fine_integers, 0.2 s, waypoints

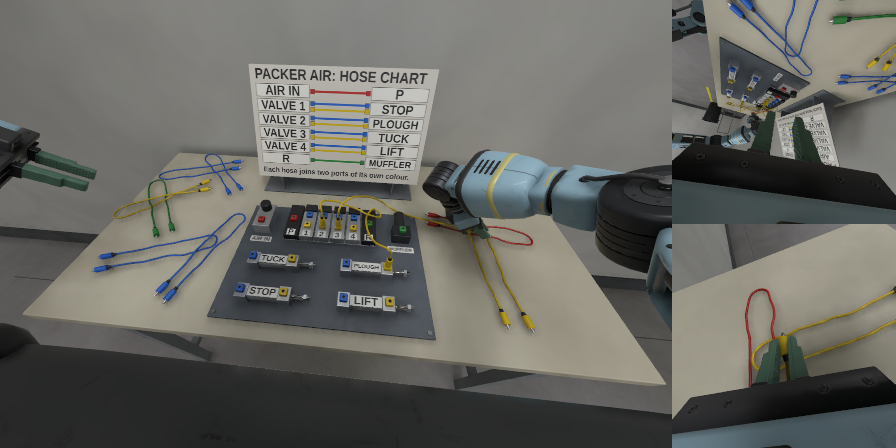R 586 -353 45, -11 -73 -68, -99 15 0, 12. L 469 516 253, 25 -70 -67, 94 34 0, 25. Base. Head 5 50. Camera 175 7 522, 64 6 -76, 9 -100 0
58626,-35310,4480,15803,-18408,6921,1202,46943,51571,25255,13760,19500,-6117,2523,0,0,0,935,8702

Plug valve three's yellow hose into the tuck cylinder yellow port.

57806,-33329,13537,16285,-19938,6062,0,46904,51547,25291,13759,19499,-6114,2523,23,7,5,936,8699
